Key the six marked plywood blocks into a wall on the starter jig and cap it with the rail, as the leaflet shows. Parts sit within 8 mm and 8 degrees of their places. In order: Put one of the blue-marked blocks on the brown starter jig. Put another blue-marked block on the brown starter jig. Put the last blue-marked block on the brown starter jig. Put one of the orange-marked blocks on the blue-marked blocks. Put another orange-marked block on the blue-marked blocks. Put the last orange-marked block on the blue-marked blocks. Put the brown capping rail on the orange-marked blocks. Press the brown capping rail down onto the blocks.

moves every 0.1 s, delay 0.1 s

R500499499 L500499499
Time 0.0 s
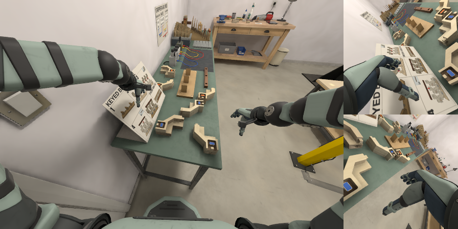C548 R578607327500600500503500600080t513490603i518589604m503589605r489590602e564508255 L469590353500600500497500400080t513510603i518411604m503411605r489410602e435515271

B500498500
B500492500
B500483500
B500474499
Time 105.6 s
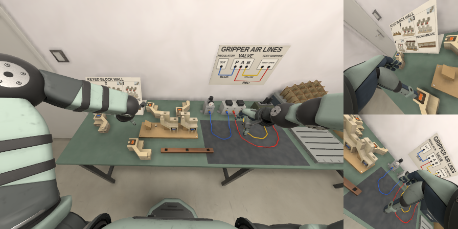C548 R582607326500600500505500600077t512493604i518581607m503585605r490585602e576509250 L444624348506598520587505450080t512507604i518415605m503415605r489414602e437531291

L488504498503481497500
L488504497503481497500
L488504497503481497500
L489503497503482497500e509503504
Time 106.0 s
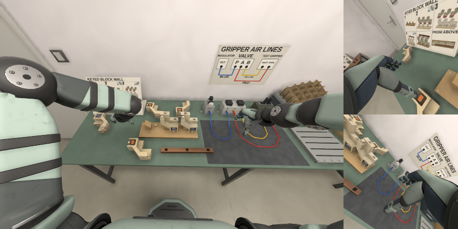C548 R582607326500600500505500600077t512493604i518581607m503585605r490585602e576509250 L439626348504597526597503476080t512507604i518415605m503415605r489414602e439533294

L489502497502484498500
L491501498502487499500
L494502498501490499500
L496501500501493499500
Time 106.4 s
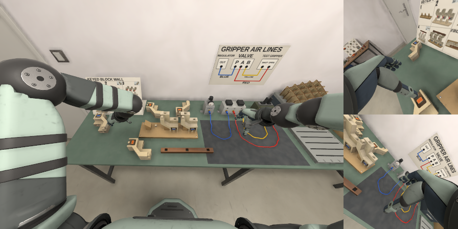C548 R582607326500600500505500600077t512493604i518581607m503585605r490585602e576509250 L435627347500596529600501496080t512507604i518415605m503415605r489414602e441534295

hold
L499500499
hold
hold
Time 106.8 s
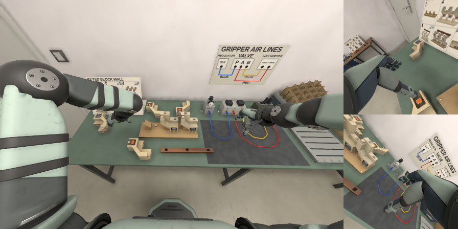C548 R582607326500600500505500600077t512493604i518581607m503585605r490585602e576509250 L435627347500596529600500499080t512507604i518415605m503415605r489414602e441535295

B500501500
B501507500
B504518500
B507531500
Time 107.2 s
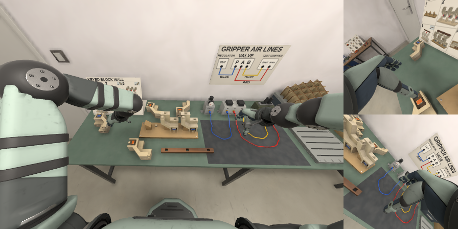C548 R581607326499600501505500600077t512493604i518581607m503585605r490585602e574509251 L434626348500596529600501499080t512507604i518415605m503415605r489414602e439535296

B510543500
B511552500
B512558500
B513561500
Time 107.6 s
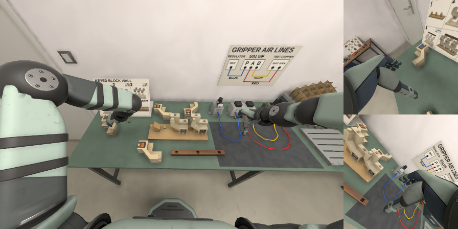C548 R581607326500600500505500600077t512493604i518581607m503585605r490585602e575509250 L434627348500596529600500499080t512507604i518415605m503415605r489414602e440535295

B514561500
B513558501
B511551501
B509543500
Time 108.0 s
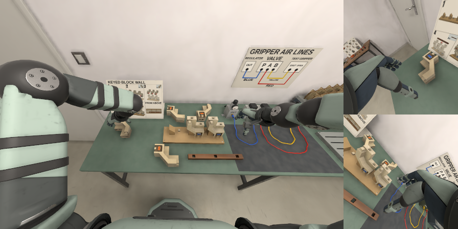C548 R582607326500600500505500600077t512493604i518581607m503585605r490585602e577509250 L435627347500596529600500499080t512507604i518415605m503415605r489414602e442535295

B507532500
B504520500
hold
hold
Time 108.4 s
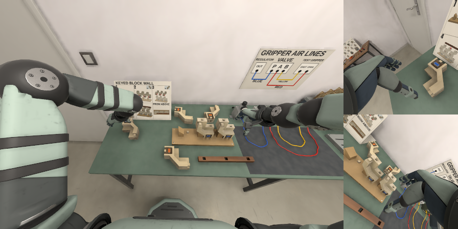C548 R583607325501600500505500600077t512493604i518581607m503585605r490585602e578509250 L436627347501596529600500499080t512507604i518415605m503415605r489414602e443535295

hold
hold
hold
hold
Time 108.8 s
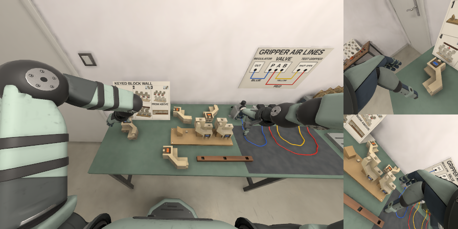C548 R581607326500600500505500600077t512493604i518581607m503585605r490585602e575509251 L435627348500596529600500499080t512507604i518415605m503415605r489414602e440535295

hold
hold
hold
L501505500
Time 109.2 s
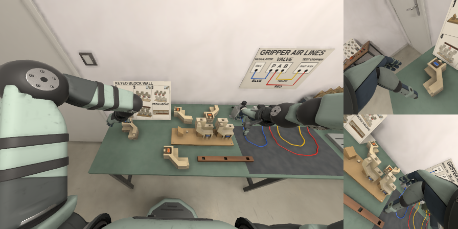C548 R582607326500600500505500600077t512493604i518581607m503585605r490585602e576509250 L435627347500596529600500499080t512507604i518415605m503415605r489414602e441535295

L501511502
L500517504
L500521505
L501525507
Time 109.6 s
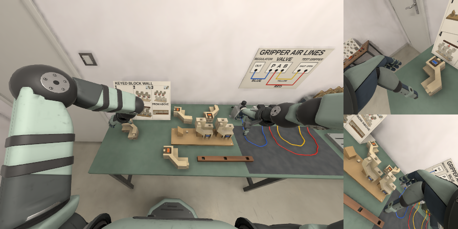C548 R582607326500600500505500600077t512493604i518581607m503585605r490585602e576509250 L435634349500596529600500499080t512507604i518415605m503415605r489414602e443540299

L502528508
L502529508
L501529508
L500529508
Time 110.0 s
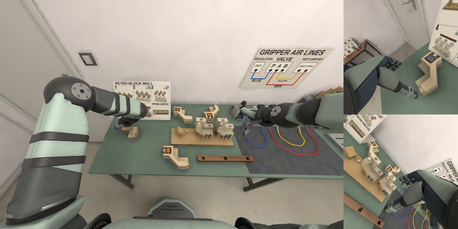C548 R582607326500600500505500600077t512493604i518581607m503585605r490585602e576509250 L436646353500596529600500499080t512507604i518415605m503415605r489414602e446550304

L499529508
L499528508
L497526508
L498524506
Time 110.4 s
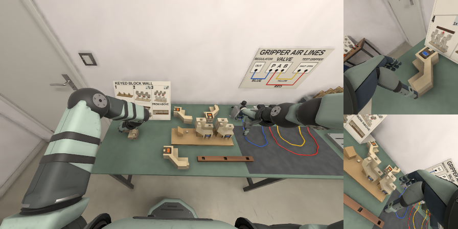C548 R582607326500600500505500600077t512493604i518581607m503585605r490585602e576509250 L436658357500596529600500499080t512507604i518415605m503415605r489414602e448560308

L499521504
L500515502
L500510501
hold
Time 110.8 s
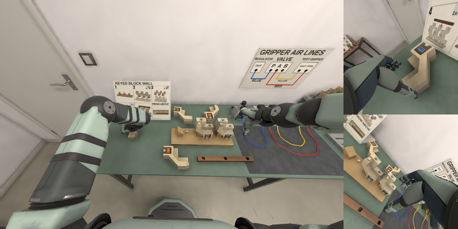C548 R582607326500600500505500600077t512493604i518581607m503585605r490585602e576509250 L436666359500596529600500499080t512507604i518415605m503415605r489414602e450567309

hold
hold
L500502500
L501504501
L501507501500500501500
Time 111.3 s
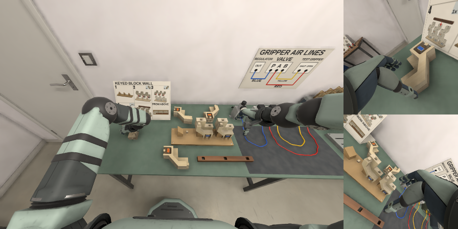C548 R582607326500600500505500600077t512493604i518581607m503585605r490585602e576509250 L436667359500596529600500499080t512507604i518415605m503415605r489414602e450568309

L500509502
L501511503
L501512503501499500500
L500513503
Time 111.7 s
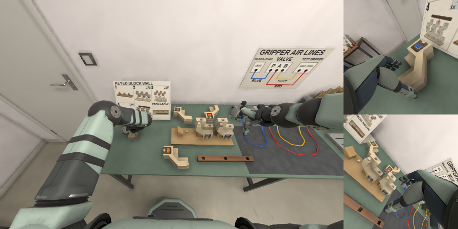C548 R582607326500600500505500600077t512493604i518581607m503585605r490585602e576509250 L436671361499596529600501499080t512507604i518415605m503415605r489414602e453573310

L500513502
L500513503
L500513503
L500511503
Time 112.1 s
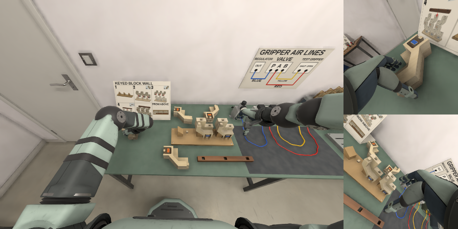C548 R582607326500600500505500600077t512493604i518581607m503585605r490585602e576509250 L437677363499596530600501500080t512507604i518415605m503415605r489414602e454580310

L499508502
L499505501
L500503500
L500502500
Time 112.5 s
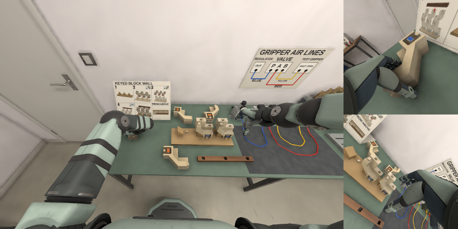C548 R582607326500600500505500600077t512493604i518581607m503585605r490585602e576509250 L437680364499595530600501500080t512507604i518415605m503415605r489414602e455583310

Lt501499500
hold
hold
hold
L498497498
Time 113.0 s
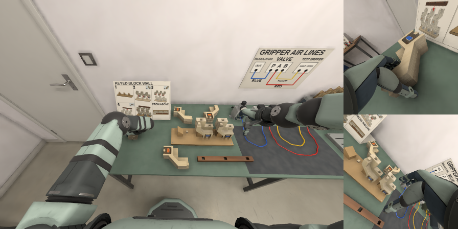C548 R582607326500600500505500600077t512493604i518581607m503585605r490585602e576509250 L437680364499596530600501500079t513506604i518415605m503415605r489414602e456584310

L497495497
hold
Lt499500500
hold
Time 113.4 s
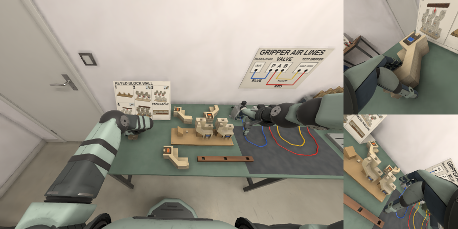C548 R582607326500600500505500600077t512493604i518581607m503585605r490585602e576509250 L436679364499595530600501500079t512507604i518415605m503415605r489414602e455582310

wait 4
L499500499
hold
hold
Lt500498501i500502500m500501500r500501500
Li500506500m500505500r500504500
Lt500498500r500504500
Lt501500500i500505500m500505500r500504500
